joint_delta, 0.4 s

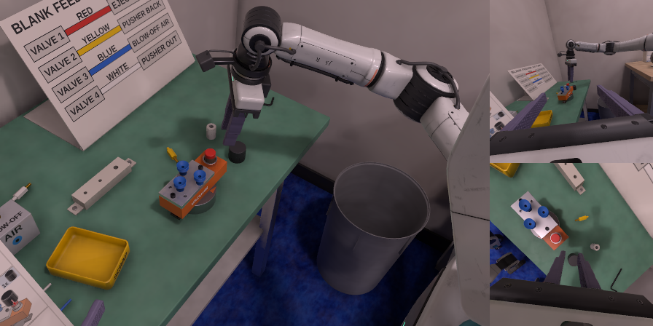R joints 90 43 -75 77 -98 95 -12, 590 -290 952, 18 3 -98, 69 -72 11, 31. L joints -4 48 11 133 112 -50 135, 395 123 1045, 39 -92 -7, -92 -39 -3, 128. Torso joints 300. Camera 200 251 1602, 36 -57 -74, -80 -60 7

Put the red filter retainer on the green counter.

R502528510639452441884500 L499499500500500500499500
